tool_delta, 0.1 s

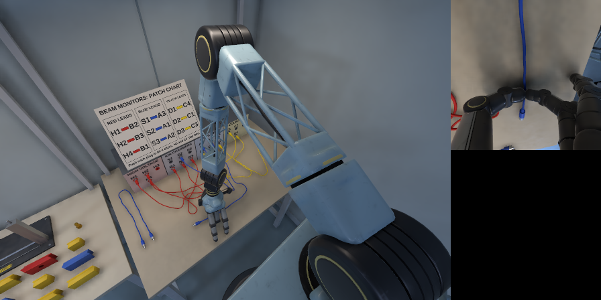R -71 940 409, -8 97 -21, 48 -15 -86, 0, tips 0 -12 159, 30 94 176, 0 7 161, -30 106 172. Camera 952, 0 75 67, 100 0 0

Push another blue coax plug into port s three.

Rt500506495i500504498m500490492r500501500
